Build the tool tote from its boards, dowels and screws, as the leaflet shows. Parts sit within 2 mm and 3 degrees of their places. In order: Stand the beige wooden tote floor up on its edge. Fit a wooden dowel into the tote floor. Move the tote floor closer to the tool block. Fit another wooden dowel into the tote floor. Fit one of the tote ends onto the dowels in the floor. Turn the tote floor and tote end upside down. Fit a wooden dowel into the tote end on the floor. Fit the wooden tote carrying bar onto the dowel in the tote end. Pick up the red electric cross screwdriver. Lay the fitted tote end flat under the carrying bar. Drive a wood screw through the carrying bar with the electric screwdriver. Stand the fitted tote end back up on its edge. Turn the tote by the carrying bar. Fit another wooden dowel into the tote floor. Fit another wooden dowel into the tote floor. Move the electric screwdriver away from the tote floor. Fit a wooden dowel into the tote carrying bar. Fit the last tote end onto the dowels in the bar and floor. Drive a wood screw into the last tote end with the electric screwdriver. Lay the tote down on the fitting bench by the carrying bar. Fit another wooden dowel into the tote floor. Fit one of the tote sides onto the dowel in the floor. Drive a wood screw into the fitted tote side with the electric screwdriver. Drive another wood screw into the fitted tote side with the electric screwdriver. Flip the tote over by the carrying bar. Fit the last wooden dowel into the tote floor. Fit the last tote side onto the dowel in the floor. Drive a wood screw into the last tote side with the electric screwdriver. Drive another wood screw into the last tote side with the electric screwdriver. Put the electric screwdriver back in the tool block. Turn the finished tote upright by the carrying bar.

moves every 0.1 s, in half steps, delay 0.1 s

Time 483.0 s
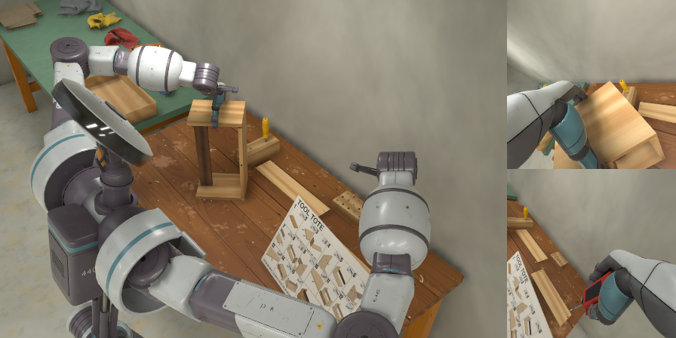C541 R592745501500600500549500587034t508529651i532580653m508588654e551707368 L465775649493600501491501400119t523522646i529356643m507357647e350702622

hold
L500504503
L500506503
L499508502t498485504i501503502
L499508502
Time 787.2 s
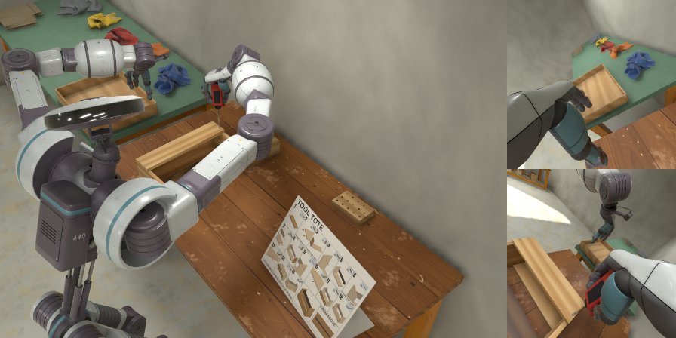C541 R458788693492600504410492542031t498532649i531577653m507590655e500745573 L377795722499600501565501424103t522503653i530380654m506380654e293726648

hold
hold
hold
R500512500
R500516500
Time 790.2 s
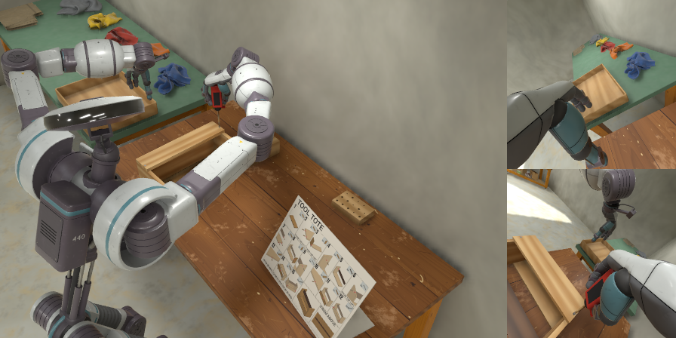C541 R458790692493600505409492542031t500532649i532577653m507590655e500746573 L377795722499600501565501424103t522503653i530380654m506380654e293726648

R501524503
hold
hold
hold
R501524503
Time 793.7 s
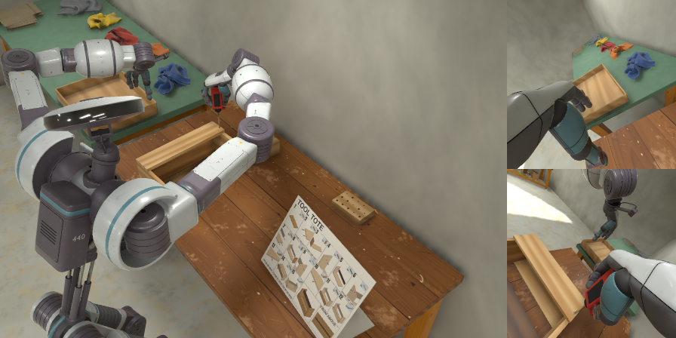C541 R458792692493600505409492541031t500532649i532577653m507590655e500748573 L377795722499600501565501424103t522503653i530380654m506380654e293726648

R501526503
hold
hold
hold
hold
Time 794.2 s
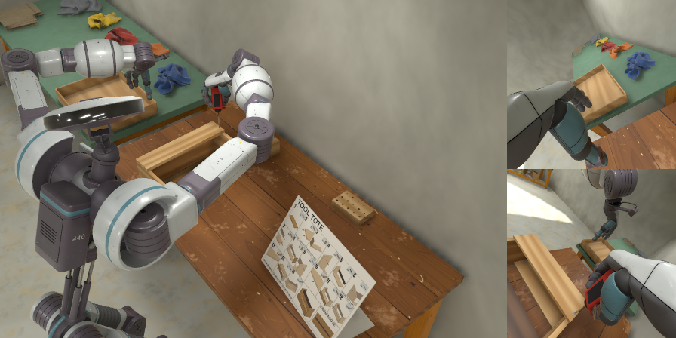C541 R458792692493600505409492541031t499532649i532577653m507590655e500748573 L377795722499600501565501424103t522503653i530380654m506380654e293726648

R501526503
hold
hold
hold
hold
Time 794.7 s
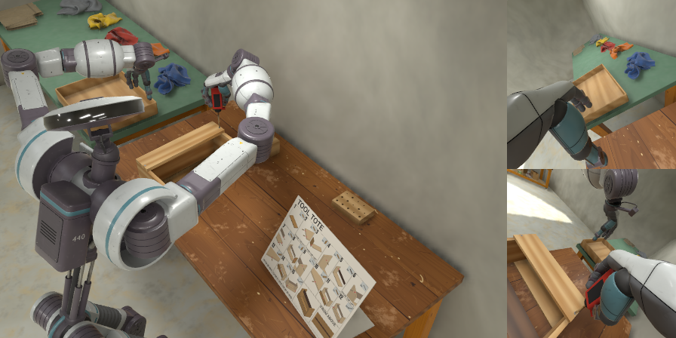C541 R458792692493600505409492541031t499532649i532577653m507590655e500748573 L377795722499600501565501424103t522503653i530380654m506380654e293726648

hold
R501526503
hold
hold
hold
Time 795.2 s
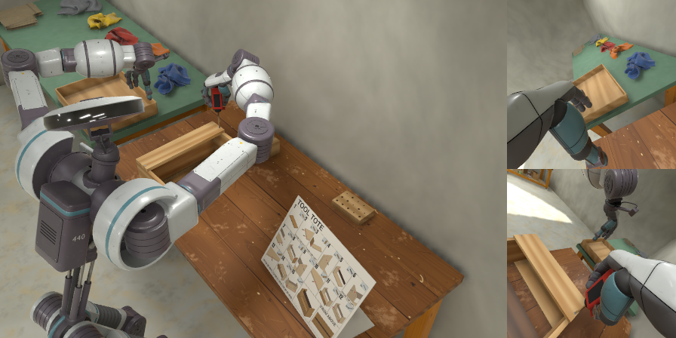C541 R458792692493600505409492541031t499532649i532577653m507590655e500748573 L377795722499600501565501424103t522503653i530380654m506380654e293726648

hold
hold
hold
hold
R501526504
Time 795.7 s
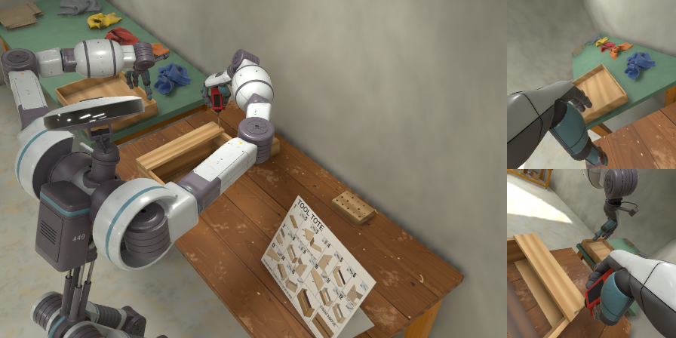C541 R458792692493600505409492541031t499532649i532577653m507590655e500748573 L377795722499600501565501424103t522503653i530380654m506380654e293726648

hold
R501526503
hold
hold
hold
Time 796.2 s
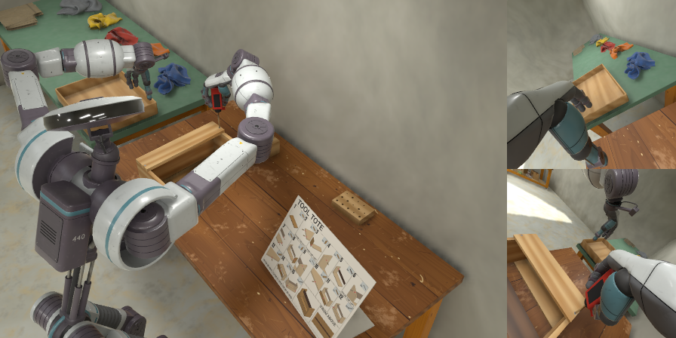C541 R458792692493600505409492541031t499532649i532577653m507590655e500748573 L377795722499600501565501424103t522503653i530380654m506380654e293726648

hold
hold
hold
hold
R501526503
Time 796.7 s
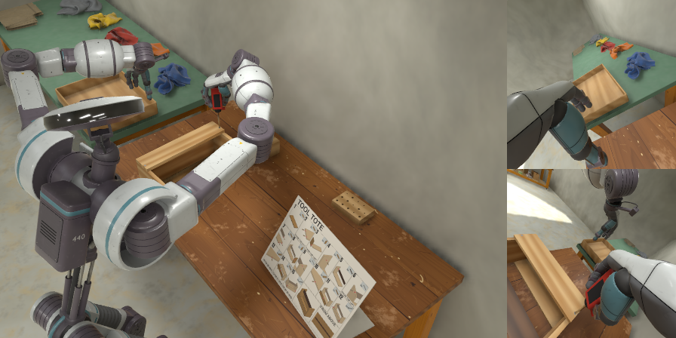C541 R458792692493600505409492541030t498533648i532577653m508590655e500748573 L377795722499600501565501424103t522503653i530380654m506380654e293726648

hold
hold
hold
hold
hold
hold
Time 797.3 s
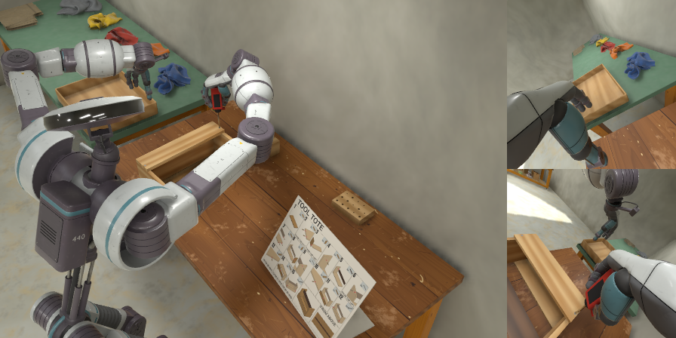C541 R458792692493600505409492541030t498533648i532577653m508590655e500748573 L377795722499600501565501424103t522503653i530380654m506380654e293726648

hold
hold
hold
R502510505
R502492505
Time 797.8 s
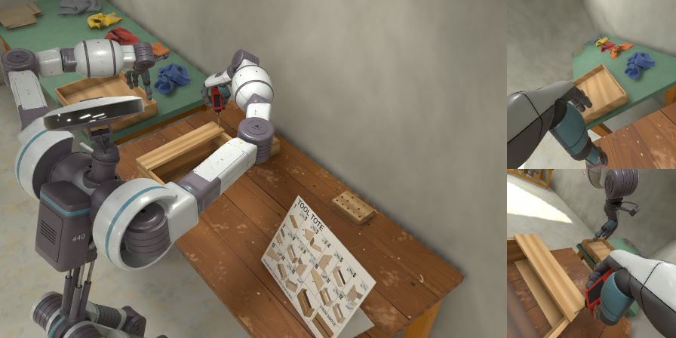C541 R458792692493600505409492541030t498533648i532577653m508591655e500748573 L377795722499600501565501424103t522503653i530380654m506380654e293726648

R501476504
R500462500
R499454497t518546483i497474489m500480493
R499456497
R498472499
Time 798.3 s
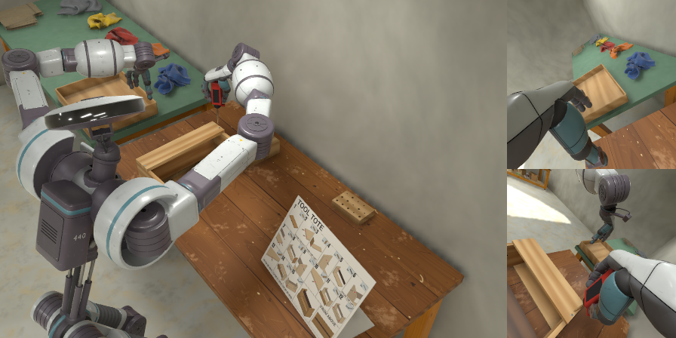C541 R458785693493600504410492542033t506531651i533580654m506589655e500745574 L377795722499600500565501424103t522503653i530380654m506380654e293726648

R500492500t515546483m500481493
hold
Rt514546483
hold
Rt513545483
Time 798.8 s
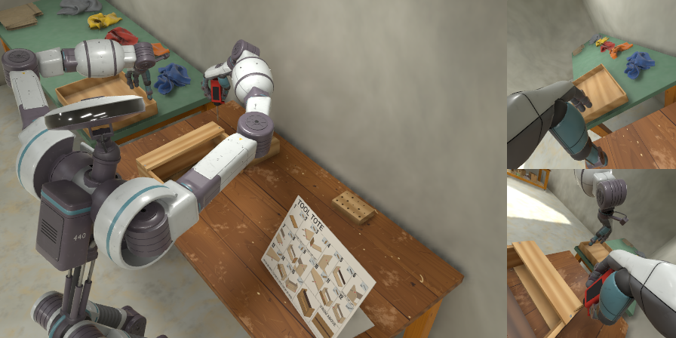C541 R458783693492600503410492542033t505531650i533580653m506589655e500744574 L377795722499600500565501424103t522503653i530380654m506380654e293726648

hold
R499500497
hold
hold
R500500500t514544484i496475490m500480493
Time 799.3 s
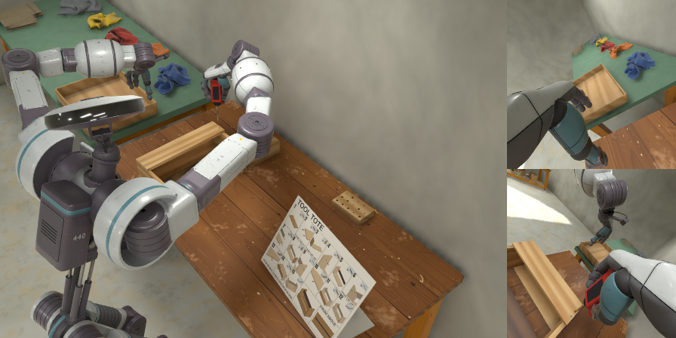C541 R458783693493600503410492542032t502532650i533579653m507590655e500744574 L377795722499600500565501424103t522503653i530380654m506380654e293726648

hold
R498490499
R500470500e500478500
R506446500501506498500e506462496
R515424501501516498500e513452487
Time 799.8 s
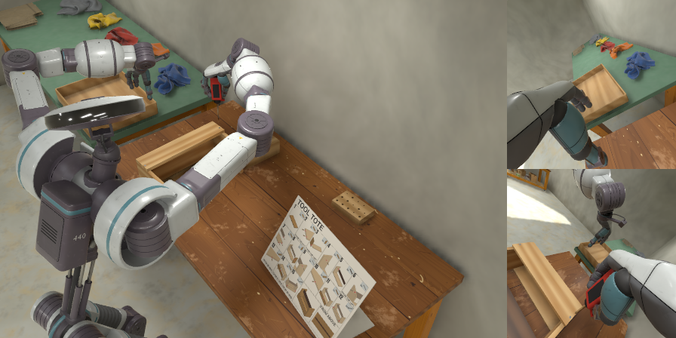C541 R458780693493600503410492542031t499532649i530579653m506590655e500742574 L377795722499600500565501424103t522503653i530380654m506380654e293726648

R523420501500526500500e522452480
R529432502500534500500t517543486e529456472
R537474502500538500500e539476467
R541512504501540498500e545492462
R546558501501540498500e547514461
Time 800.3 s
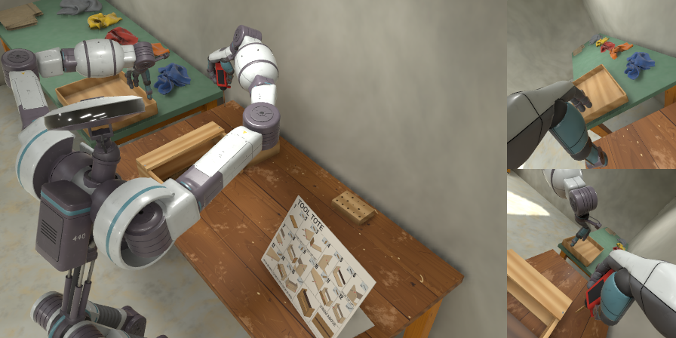C541 R466767693495600504427493568031t498532649i530578653m506590655e508732567 L377795722499600500565501424102t522503653i530380654m506380654e293726648

R546576501501540498500e545518461
R547580499503538499500e542518464
R546590497500538500500e536522468
R549580498501538498500e529510470
R555572500501538498500e524504474
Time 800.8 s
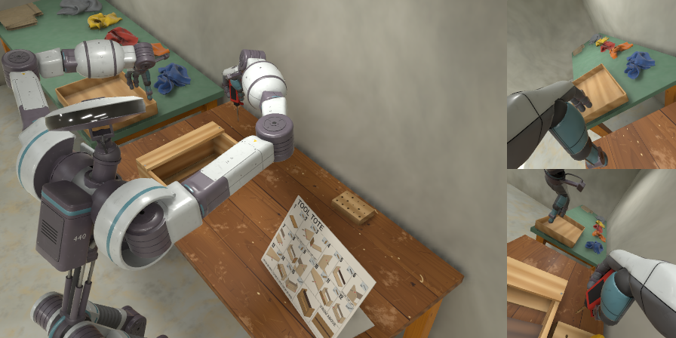C541 R477785694497600505451494587031t498532648i529578653m506590655e516736560 L377795722499600500565501424103t522503653i530380654m506380654e293727648

R556566498503534499500t517543485e522506478
R547564497501526498500e516514484
R535554497501518498500e510512491
R518548498501510498500e503510497
R507546498
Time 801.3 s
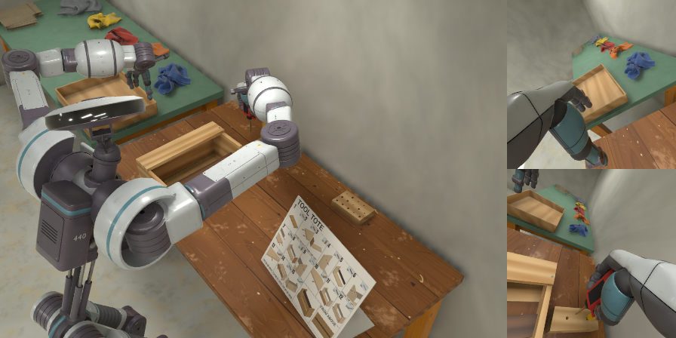C541 R489802694499600505473495596030t496533648i529577653m507590655e520738556 L377795722499600501565501424103t522503653i530380654m506380654e293726648

R500546500
R500544500
R500538500
R501524498
R499512497
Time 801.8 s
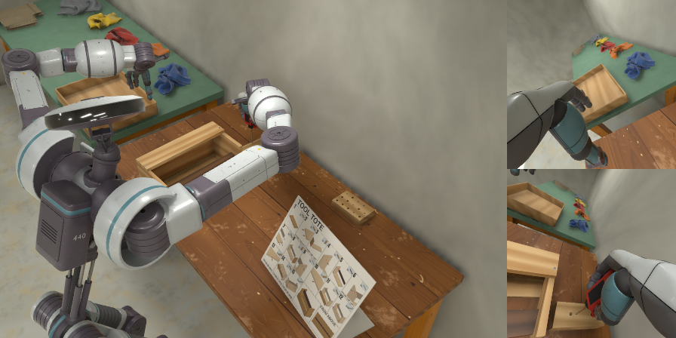C541 R489813694499600505474495596030t495533648i529577653m507590655e520744556 L377795722499600500565501424103t522503653i530380654m506380654e293726648

hold
hold
hold
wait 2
R499498502
Rt520542487i500478491m500479493
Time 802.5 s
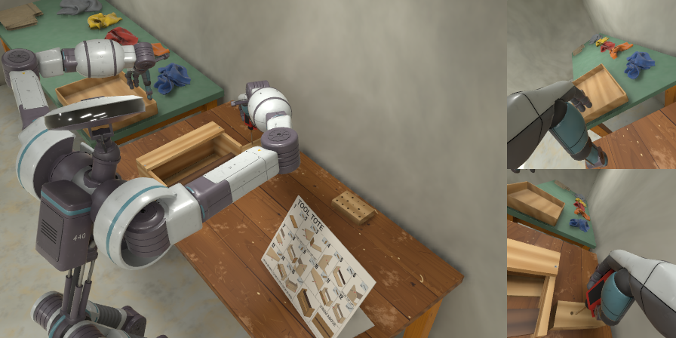C541 R489814694499600505474495596030t495533648i529577653m507590655e520745556 L377795722499600500565501424103t522503653i530380654m506380654e293726648

hold
hold
R497504501
R495510502
R493516502
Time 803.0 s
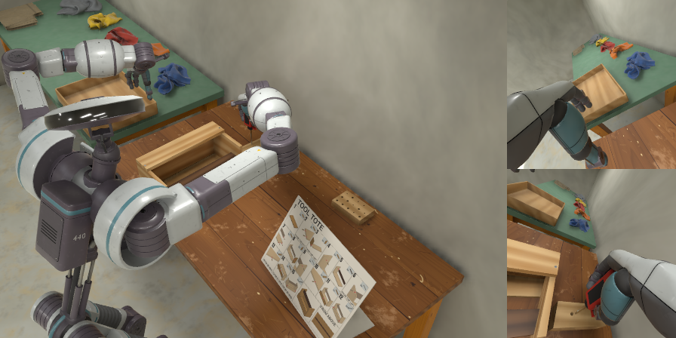C541 R489814694499600505474495596030t497532648i531577653m507590655e520745556 L377795722499600500565501424103t522503653i530380654m506380654e293726648

R495514502e496500505
R495514502
R497512501
R498512499
R501512498
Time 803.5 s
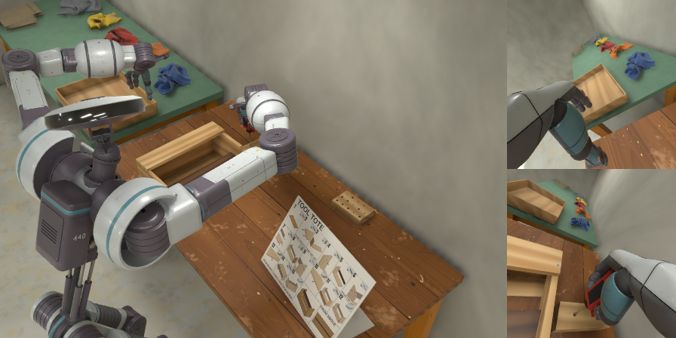C541 R488819695499600505474495596030t497532648i531577653m507590655e519747557 L377795722499600500565501424103t522503653i530380654m506380654e293726648

hold
hold
hold
hold
R500512500
R498524499
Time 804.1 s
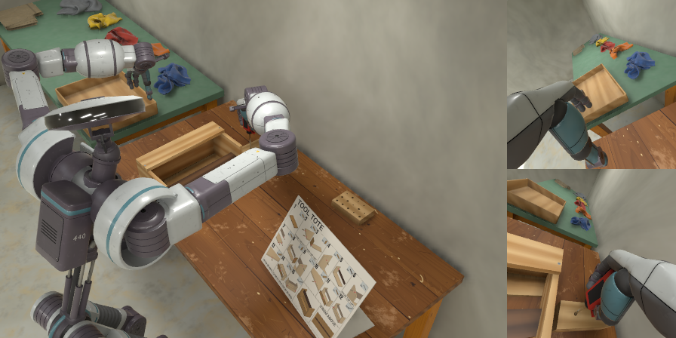C541 R488820694499600506474495596030t497532648i531577653m507590655e519748557 L377795722499600500565501424103t522503653i530380654m506380654e293726648

R498534499
R498532499
R498534499e496514505
R498534499e494514504
R497530501e495514502
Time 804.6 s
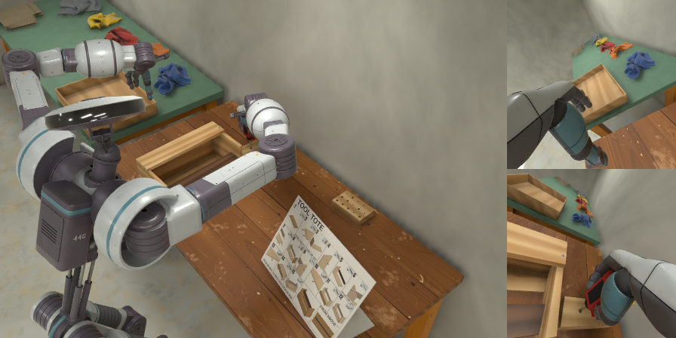C541 R488829694500600505474495596030t497532648i531577653m507590655e518752558 L377795722499600500565501424103t522503653i530380654m506380654e293726648

R498526499
R498522499
hold
R497502501
hold
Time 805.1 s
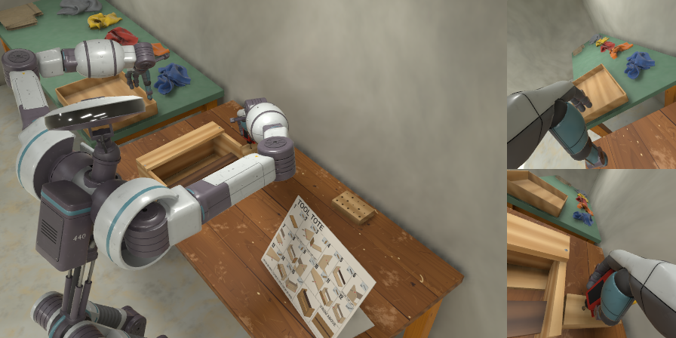C541 R488833694500600506474495596030t496532648i531577653m507590655e517755558 L377795722499600500565501424103t522503653i530380654m506380654e293726648

R500498500
hold
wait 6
Rt519541488i499480492m499480493
R500500500t509521497i500490497m500490498
Rt499500500i499500500m500499500
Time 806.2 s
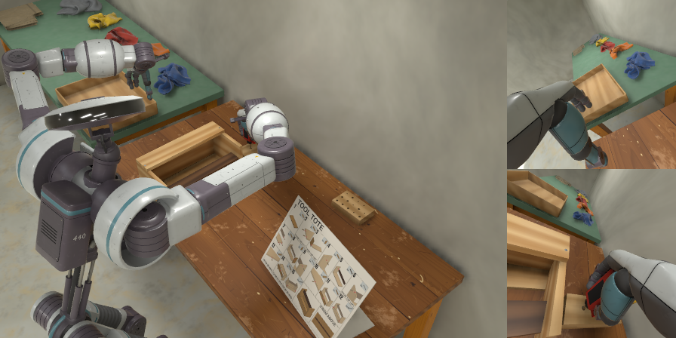C541 R488833694500600505474495596030t497532648i531577653m507590655e517755558 L377795722499600500565501424103t522503653i530380654m506380654e293726648

Rt499500500i500501500m500501500
Rt500500499m500501500
Ri500501500m500501500
Rt501500500i500502500m500502500
Rt504497500i500506500m500505499
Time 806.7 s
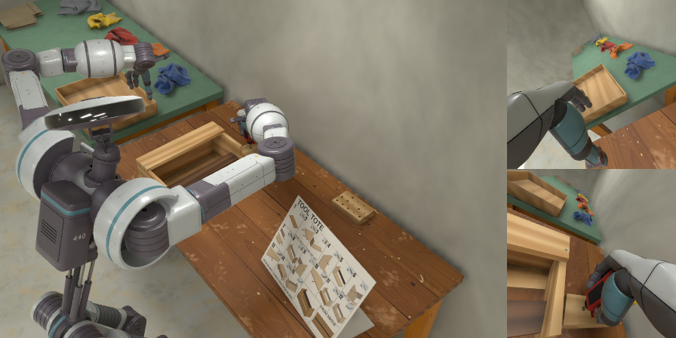C541 R488834694500600506474495596035t495529648i531578653m507591656e517755558 L377795722499600500565501424103t522503653i530380654m506380654e293726648

Rt514492503i500511501m500507499
Rt522488504i499515501m499509499
Rt521488504i499516501m499510500
Rt512490502i499514501m499511500
Rt505493501i500511501m500509500
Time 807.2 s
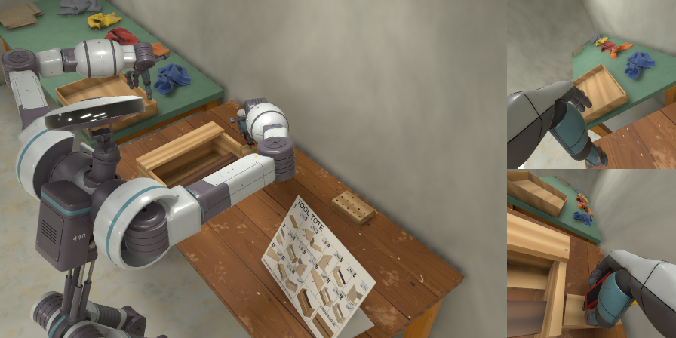C541 R488833694500600506474494596063t518516652i530596654m506603655e517755558 L377795722499600500565501424103t522503653i530380654m506380654e293726648

Rm500504499
hold
Rm500498500
Rt501500500m500497500
hold
Rm500498500
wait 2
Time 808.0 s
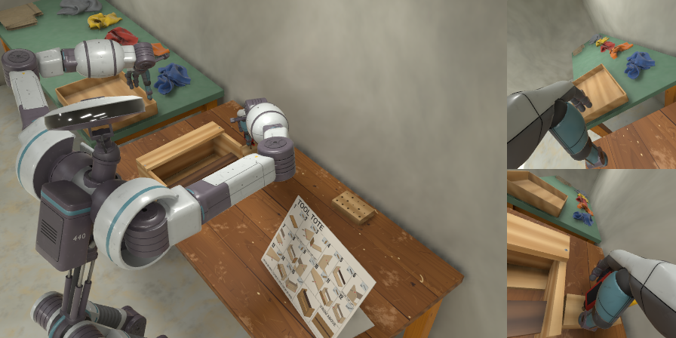C541 R488833694500600506474495596074t521510653i530605655m506605654e517755558 L377795722499600500565501424103t522503653i530380654m506380654e293726648

hold
hold
hold
R501500498
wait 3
R497484501
R497466503
R497440503
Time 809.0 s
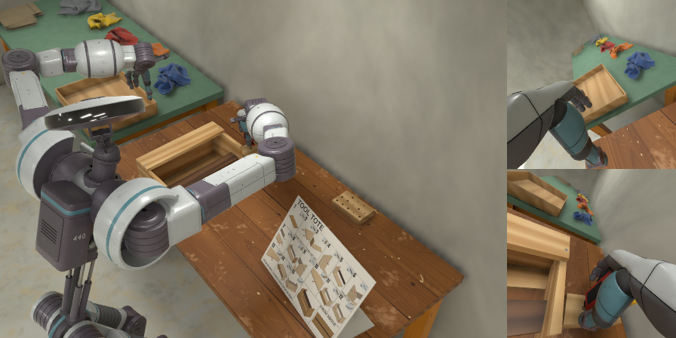C541 R488833694500600505474495596074t521510653i530605655m506605654e517755558 L377795722499600500565501424103t522503653i530380654m506380654e293726648

R497424501e506456496
R500406500e508446496
R502402501e506444496
R500408500e504452495
R500418500e501456496
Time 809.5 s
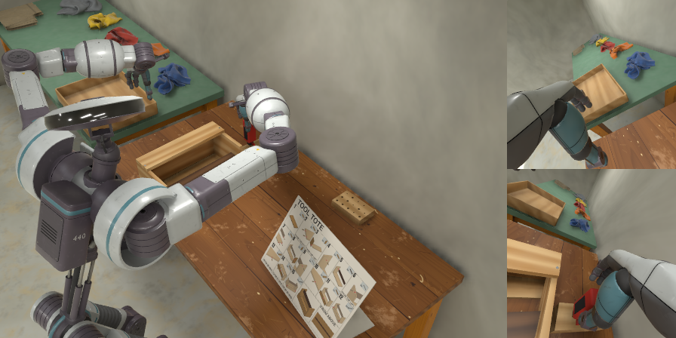C541 R487813694500600506474494596074t521510653i530605655m506605654e519744557 L377795722499600500565501424103t522503653i530380654m506380654e293726648

R500438500
R502462501
R502480501
hold
hold
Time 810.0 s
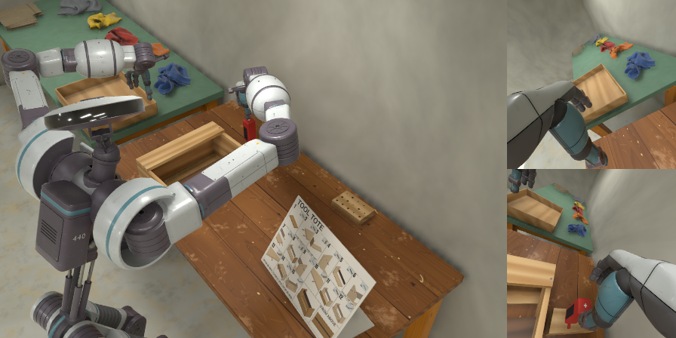C541 R488799694500600506474494596074t521510653i530605655m506605654e519737556 L377795722499600500565501424103t522503653i530380654m506380654e293726648

hold
R499482502 L511502487t500495500i500504500m500504500
R501462498500502500500 L522502472t500491500i500508500m500507500
R512444479500504500500 L542504451t500489500i500510500m500510500
R525444452500506500500e533456452 L556504437t500494500i500511500m500511500e530488510
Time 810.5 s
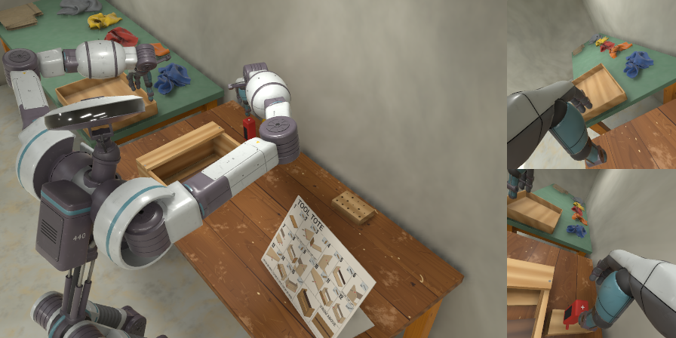C541 R488794694500600506475495597074t521510653i530605655m506605654e519735556 L380796719499600501565501424091t522497653i530386654m506385654e294726648

R541454425500510500500e551454427 L567506424t500494500i500506500m500505500e539482516
R549472407499512502500e558462410 L570506418t500495500i500505500m500505500e545484518
R552484397499512502500e559472402 L571508417t500494500i500503500m500501500e553486518
R553482400499512502500e555474401 L573508417t500481499i500512499m500507499e561480521
R552482399497512501500e549478401 L570508418t500499500i500501500m500502500
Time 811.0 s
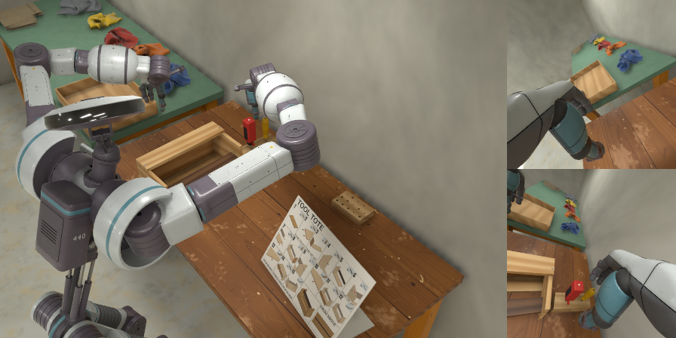C541 R498785673500600506484494598074t521510653i530605655m506605654e532725537 L397798699499600501565502424073t522488653i530396654m506394654e303723652

R552482399497512501500e542480402 L570508418i500498500
R552480399498512499500e537480399 L571506417497498501500
R552478399500512500500e533484397 L573504417
R552486397497512501500e529492398 L573510417
R552486399497512501500e525494397 L572510419
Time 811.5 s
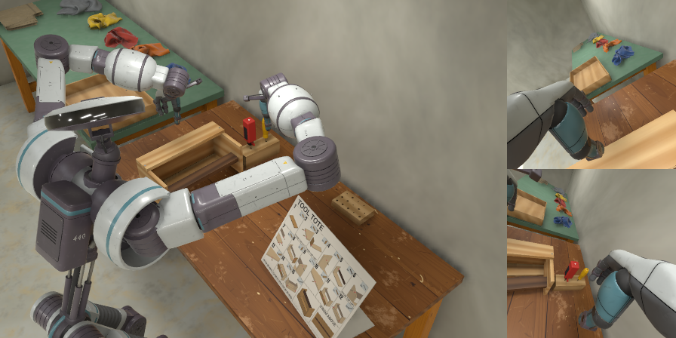C541 R512780647501600507495494600074t521510653i530605655m506605654e543720511 L415800677498600501565502424071t522487653i530396654m506396654e320718657

R553474402499512502500e518488392 L574504420t500501500
R552482399497512501500e515496395 L571510417
R552482399497512501500e511502394 L570508418
R551480401498512499500e506502396 L570508420e593482500
R552482399498512499500e502508395 L561512428e594472492
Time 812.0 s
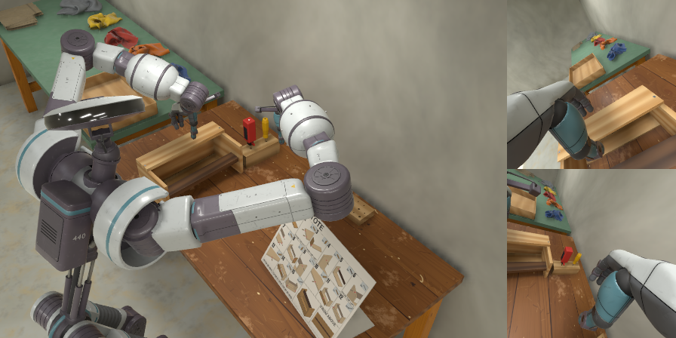C541 R525775622501600506506494600074t521510653i530605655m506605654e547719483 L433802656498600501565502424072t522488653i530396654m506396654e344714660

R551480401498512499500e498508396 L552516440e584480491
R549482407499512502500e495510405 L538532456e561500496
R543486418497512501500 L525552471
R531486441498508499500 L511560487
R519490462498504499500 L503564499
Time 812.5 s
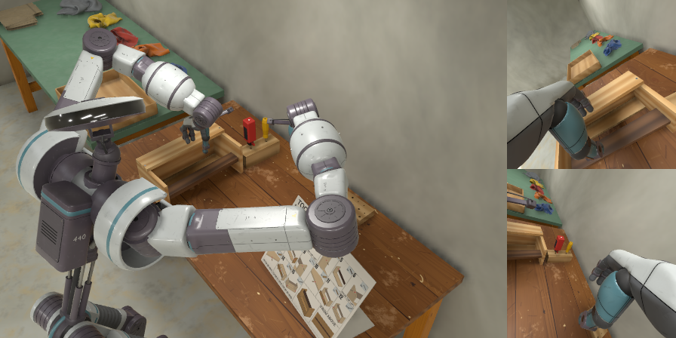C541 R537771598502600506516494598074t521510653i530605655m506605654e547722457 L443810644498600501565502424072t522488653i530396654m506396654e363713659

R510496482 L499554504
L499540502
L500520500
hold
hold
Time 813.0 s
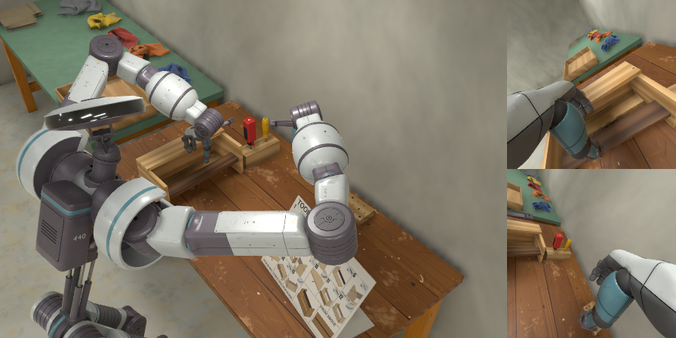C541 R539771595502600505517495598074t521510653i530605655m506605654e546723452 L443821644498600500565501424072t522488653i530396654m506396654e366720660

hold
L499518502501500498500e504502499
L499536504
L499554502
L498562499
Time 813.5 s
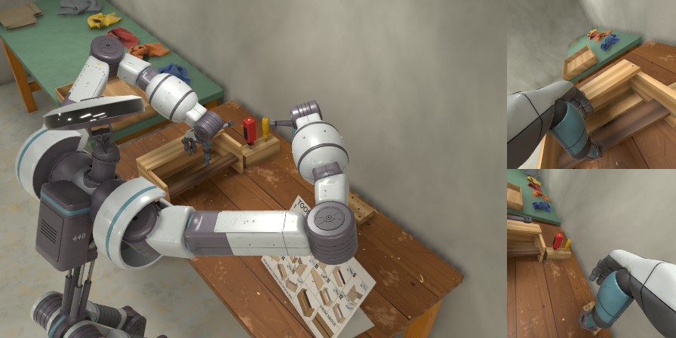C541 R539770594502600505517495598074t521510653i530605655m506605654e546722452 L443825644499600501565501424072t522488653i530396654m506396654e367721660

L500564500
L500562500e511532504
L500562500e514530503
L498560499501500498500e515530501
L498552499
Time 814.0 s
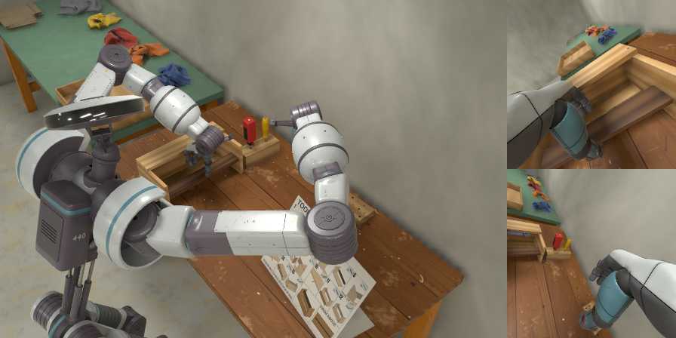C541 R539770595502600505517495598074t521510653i530605655m506605654e546722452 L443841644499600500565501424072t522488653i530396654m506396654e371730661

L499536502
L500520500
hold
hold
hold
L500500500
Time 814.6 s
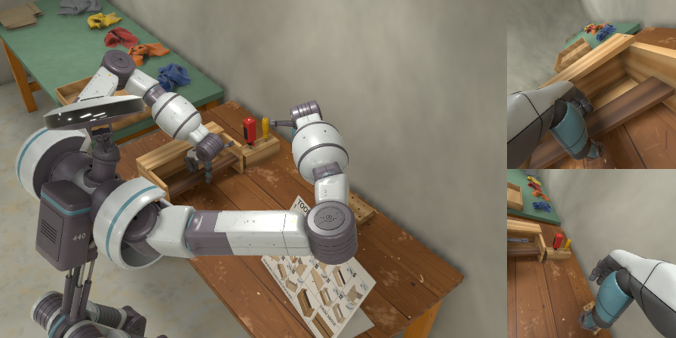C541 R539770595502600505517495598074t521510653i530605655m506605654e546722452 L443848644500600500565500424072t522488653i530396654m506396654e373735661

hold
hold
L502502501
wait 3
Lt500496500i500504500m500503500
Lt500494500i500505500m500505500
Li500505500
Lt500495500i500505500m500505500
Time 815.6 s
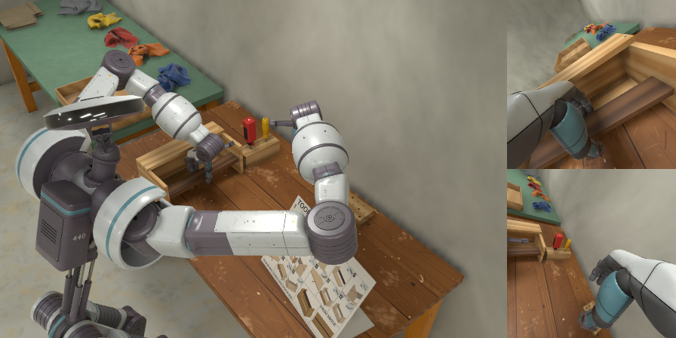C541 R539770595502600505517495598074t521510653i530605655m506605654e546723452 L443848644500600500565500424066t522485653i530399654m506398655e373735661

Lt500496500i500505500m500505500
Li500505500m500505500
Lt500496500i500505500m500505500
Li500504500m500505500
Lt500496500i500504500m500505500
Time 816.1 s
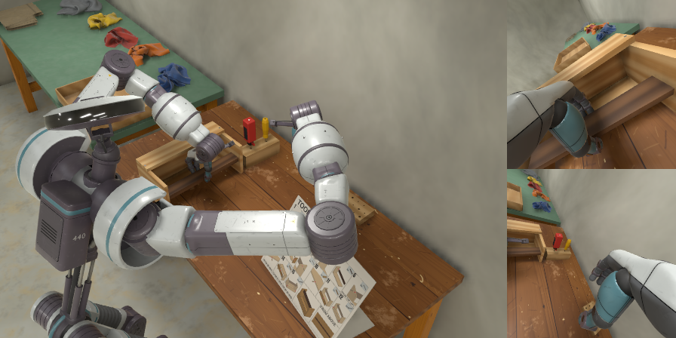C541 R539770595502600505517495598074t521510653i530605655m506605654e546723452 L443848644500600500565500424053t522480653i530406654m506406654e373735661

Lt499497500i500499500m499500500
Lt499496500i500499500m500499500
Lt500493499i500505499m500503499
Lt502475494i500518496m500511497
Lt504458487i500530492m500518495
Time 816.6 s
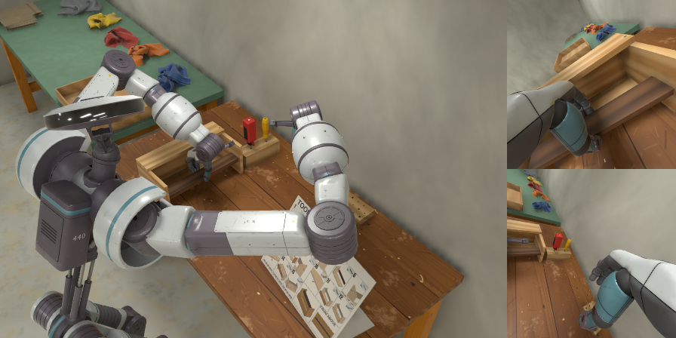C541 R539771595502600505517495598074t521510653i530605655m506605654e546723452 L443848644500600500565500424047t521475653i530408654m506408655e373735661

Lt505453483i500532490m500519494
Lt505453482i500533490m501520494
Lt505452482
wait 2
L499494502496502499500
L496490505493502496500
L493482508492500493500
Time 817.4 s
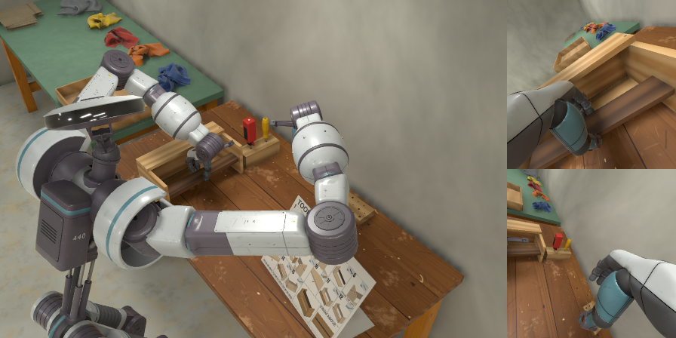C541 R539771595502600505517495598074t521510653i530605655m506605654e546723452 L443848644500600499565499424043t522474653i531410654m506410655e372735661

L490478509491500490500
L490476511489500488500
L490476511487500487500
L489474513485502488500e437484504
L489474513485502488500
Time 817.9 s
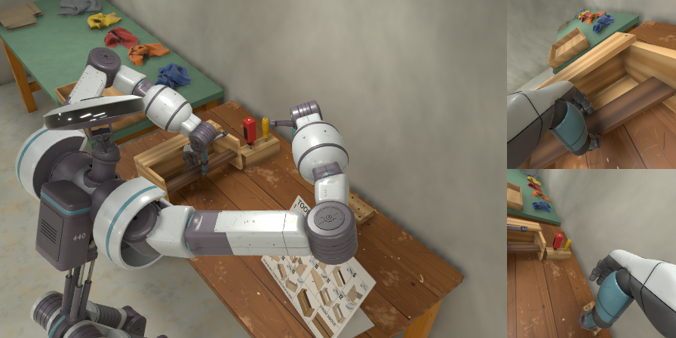C541 R539770595502600505517495598074t521510653i530605655m506605654e546723452 L441843647509599490565486425043t522474653i531411654m506410655e360734663

L489472513486500487500
L489474513486500487500
L487474514486500487500
L487474514484502486500
L487476514484502486500
